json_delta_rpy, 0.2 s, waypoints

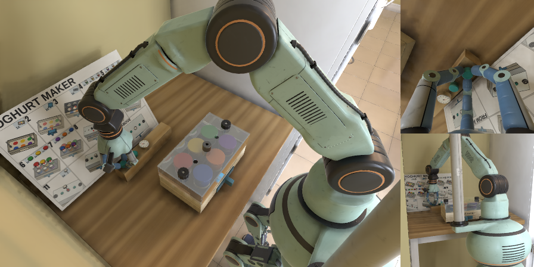R 487 240 889, 0 0 -100, 99 17 0, 17, tips 0 -16 146, 15 8 146, -14 8 146. Base. Camera 85 437 1527, 34 -53 -78, -81 -59 4

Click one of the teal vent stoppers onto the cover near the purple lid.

{"arm": {"position": {"x": -8.5, "y": -9.9, "z": 53.9}, "rotation": {"roll": -0.3, "pitch": -0.2, "yaw": -0.7}, "grip": 0.01, "thumb": {"thumb_x": 0.0, "thumb_y": 10.1, "thumb_z": -5.2}, "index": {"index_x": -12.6, "index_y": -7.4, "index_z": -7.3}, "middle": {"middle_x": 12.9, "middle_y": -7.7, "middle_z": -7.3}}, "base": {"forward": -0.5, "left": -0.1, "turn_left": 0.0}}
